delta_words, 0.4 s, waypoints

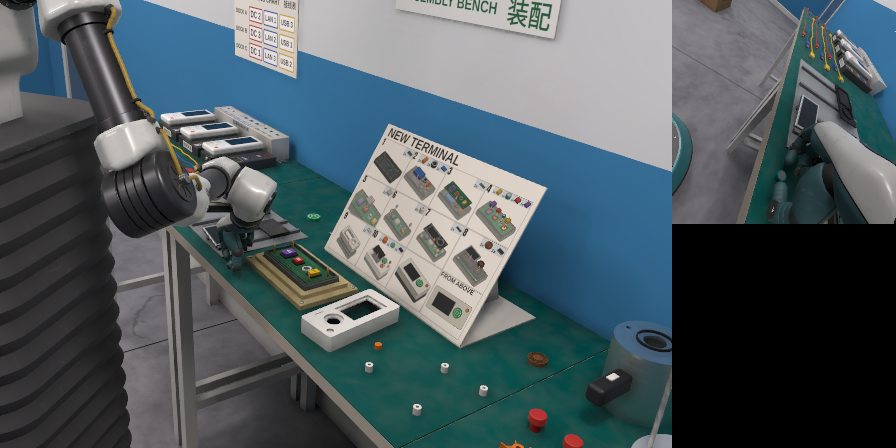R -181 624 1167, 0 100 0, -40 0 91, 12, tips 18 28 106, 17 66 108, 7 43 74, -10 40 66, -21 39 60. Base. Camera 625, 2 41 91, 100 -5 0

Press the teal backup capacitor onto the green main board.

R right 1 down 7 close 8t500505500i501494499m500500500r500500500l500500500 B500500500
